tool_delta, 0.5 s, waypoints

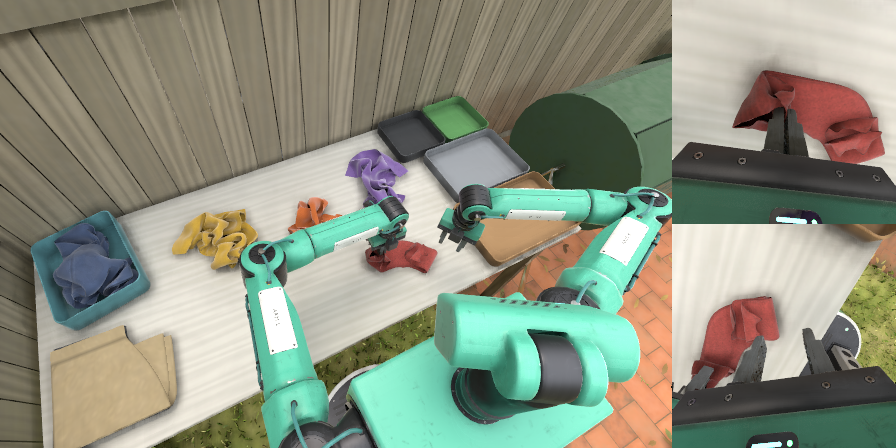R 360 928 520, 0 100 0, 86 0 -52, 44. L 165 1005 535, 0 100 0, 91 0 41, 3. Base. Camera 1067, 2 85 53, 100 -2 0

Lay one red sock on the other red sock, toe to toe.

R500500500 L498533529500501500499 B500500500
